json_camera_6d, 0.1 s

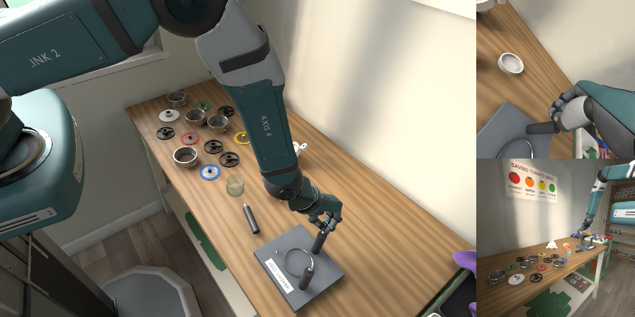R 206 174 688, 10 83 54, 93 -28 26, 0, tips 17 52 118, 21 57 124, 6 52 123. Camera 718, 0 -69 -72
{"arm": {"position": [0.206, 0.174, 0.688], "rotation": [-0.364, -0.478, 0.799, 0.926, -0.277, 0.256], "gripper": 0.000, "thumb": [0.017, 0.052, 0.118], "index": [0.021, 0.057, 0.124], "middle": [0.006, 0.052, 0.123]}}

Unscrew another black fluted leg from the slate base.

{"arm": {"position": [0.203, 0.174, 0.688], "rotation": [-0.365, -0.482, 0.796, 0.927, -0.273, 0.259], "gripper": 0.001, "thumb": [0.019, 0.060, 0.112], "index": [0.020, 0.044, 0.117], "middle": [0.005, 0.052, 0.121]}}
